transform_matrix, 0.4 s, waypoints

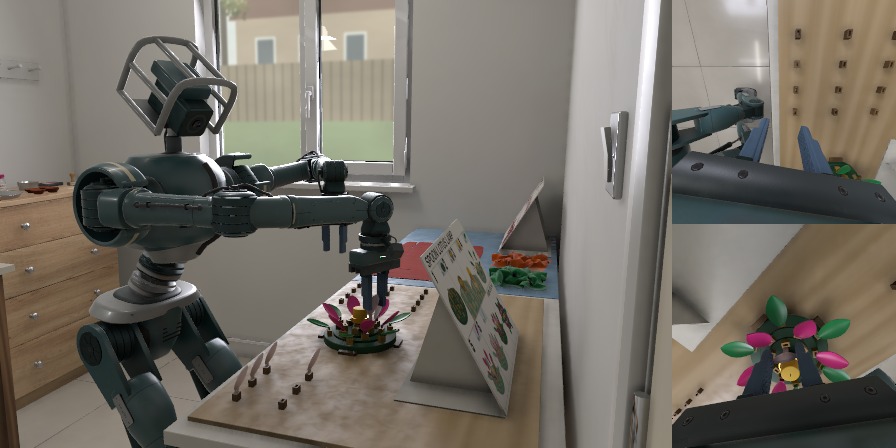R 543 52 109, 0 0 -100, -35 -94 0, 31. L 300 310 158, 0 0 -100, 100 -7 0, 41. Base. Camera 1065 -1068 496, -48 86 -17, 88 48 0
right matrix: 0.935 -0.354 0.000 0.543 -0.354 -0.935 0.003 0.052 -0.002 -0.003 -1.000 0.109; gripper: 0.031
left matrix: 0.069 0.998 0.003 0.300 0.998 -0.069 0.002 0.310 0.003 0.003 -1.000 0.158; gripper: 0.041
base: 0.000 0.000 0.000

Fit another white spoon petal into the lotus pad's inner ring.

right matrix: 0.935 -0.354 0.006 0.542 -0.354 -0.935 -0.002 0.052 0.007 0.000 -1.000 0.101; gripper: 0.026
left matrix: 0.068 0.998 0.003 0.300 0.998 -0.068 0.002 0.310 0.003 0.003 -1.000 0.158
